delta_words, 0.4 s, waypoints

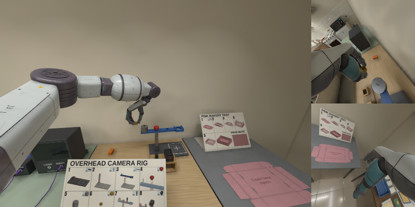R 754 205 98, 0 100 0, 41 0 91, 119, tips 21 -13 152, 30 130 154, 6 130 155. L -139 339 669, 0 100 0, 99 0 16, 17, tips 21 -39 153, 31 -76 155, 6 -77 154. Base. Head 25 17. Camera 1450, 0 30 95, 100 0 0

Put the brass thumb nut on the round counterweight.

R right 0 tipaway 0 L right 54 up 29 away 25 ccw 10 close 15t504482495i499512496m500506498 B500500500
